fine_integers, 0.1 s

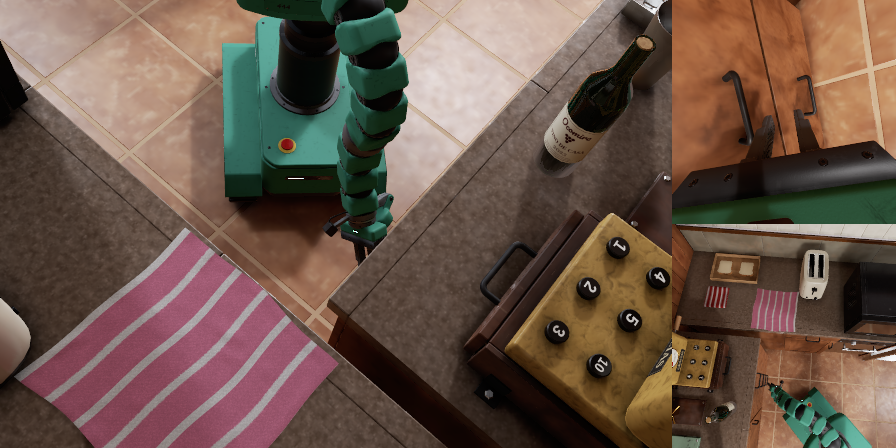R 593 104 343, 66 17 -74, -55 -56 -62, 28. Camera 1171 -200 1874, -41 14 -90, 8 99 12
59259,10404,34287,-23007,11204,-7607,2826

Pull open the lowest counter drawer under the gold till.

59280,10406,32446,-23007,11219,-7624,2826
